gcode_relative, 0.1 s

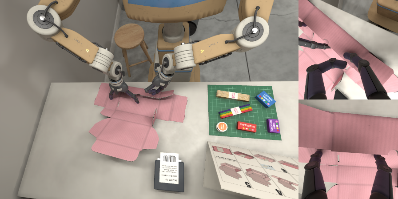R 398 -252 815, 26 -3 -97, 12 99 0, 126, tips 0 -77 145, 0 77 145. L 367 -86 842, 21 -41 -89, -40 79 -46, 0, tips 0 -5 145, 0 -11 108. Base. Camera 659 20 1573, -33 -16 -93, -8 99 -15

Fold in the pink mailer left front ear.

T1 G91 G1 X0.4 Y-0.3 Z-0.3 A0.0 B0.0 C0.0 S121.9
T2 G91 G1 X-3.5 Y1.0 Z2.8 A0.0 B0.0 C0.0 S11.2
T2 M100 (thumb) 0.0 2.1 0.8
